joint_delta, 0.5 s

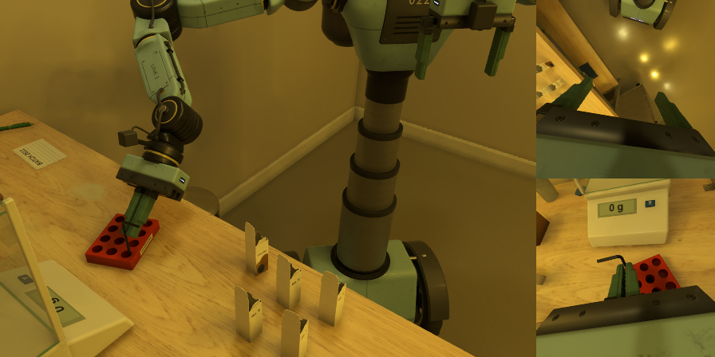R joints 29 83 -51 98 25 -44 -100, 479 -602 70, 66 -42 -62, -54 -84 0, 3. L joints 96 0 -68 78 92 -112 80, 419 -53 307, 0 0 -100, 0 100 0, 110. Torso joints 355. Camera 1117 -444 604, -81 10 -57, 12 99 0

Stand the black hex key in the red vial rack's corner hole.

R497498499500491500508511
